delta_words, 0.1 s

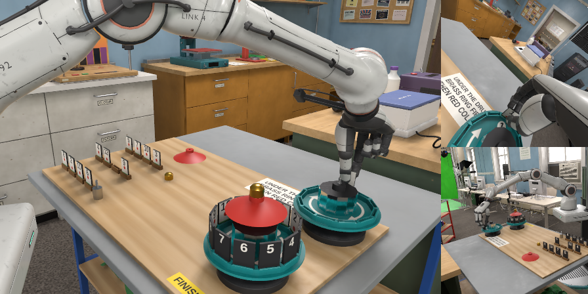R 309 340 779, 3 100 6, 53 -7 85, 15, tips 21 49 177, 33 85 178, 9 84 178, -15 59 83, -32 59 76. Base. Camera 465, 1 34 94, 100 -2 0

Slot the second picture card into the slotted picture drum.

R right 0 open 1t500500500i500500500m500500500r501496506l502497506 B500500500
